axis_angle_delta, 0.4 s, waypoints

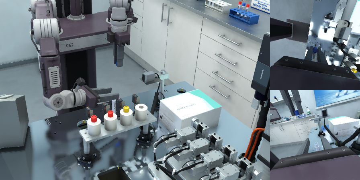R 413 -32 118, -11 97 -21, 99 12 0, 46. L 362 21 228, 0 0 -100, 100 -2 0, 19. Camera 1456 -546 840, -73 44 -52, 49 87 3

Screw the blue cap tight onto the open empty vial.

right position: 0.0 0.0 0.0
left position: 2.7 1.5 0.7; rotation: 0.00 -0.01 1.00 21.7; gripper: 0.0
